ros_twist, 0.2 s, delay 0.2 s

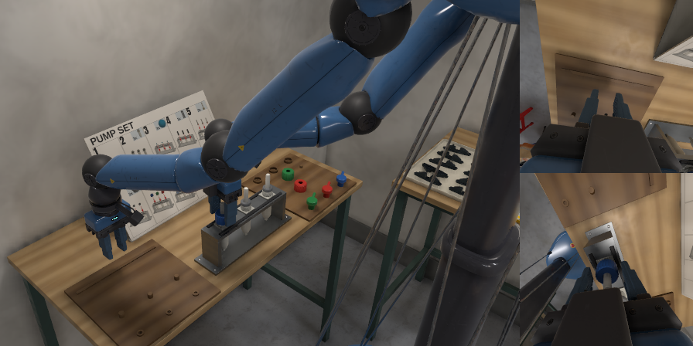R 430 168 938, -1 1 -100, 98 -18 -1, 54. L 573 394 887, 0 0 -100, 0 -100 0, 30. Base. Camera -261 859 1710, 53 -64 -55, -76 -65 2

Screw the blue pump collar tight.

right_twist: {linear: {x: 0.000, y: 0.000, z: -0.004}, angular: {x: 0.00, y: 0.00, z: 0.00}}
right_gripper: {position: 0.047}
left_twist: {linear: {x: 0.000, y: 0.000, z: 0.000}, angular: {x: 0.00, y: 0.00, z: 0.00}}
left_gripper: {position: 0.030}
cmd_vel: {linear: {x: 0.000, y: 0.000}, angular: {z: 0.00}}
